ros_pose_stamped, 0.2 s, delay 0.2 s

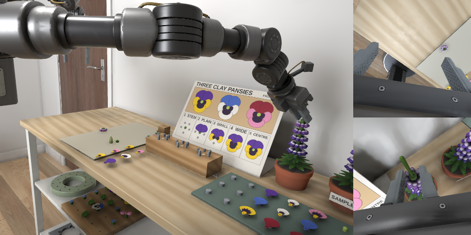R 644 -799 224, 61 -40 -68, -55 -84 0, 25. L 583 214 316, 0 0 -100, 34 -94 0, 110. Base. Camera -183 -893 399, 81 53 -26, 56 -82 6
right_pose: {position: {x: 0.6441, y: -0.7990, z: 0.2242}, orientation: {x: 0.878, y: -0.261, z: 0.383, w: 0.115}}
right_gripper: {position: 0.0245}
left_pose: {position: {x: 0.5826, y: 0.2137, z: 0.3158}, orientation: {x: -0.985, y: -0.170, z: 0.001, w: 0.002}}
left_gripper: {position: 0.1100}
base: {forward: 0.0000, left: 0.0000, turn_left: 0.000}

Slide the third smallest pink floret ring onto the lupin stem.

right_pose: {position: {x: 0.6055, y: -0.7460, z: 0.2404}, orientation: {x: 0.882, y: -0.252, z: 0.383, w: 0.111}}
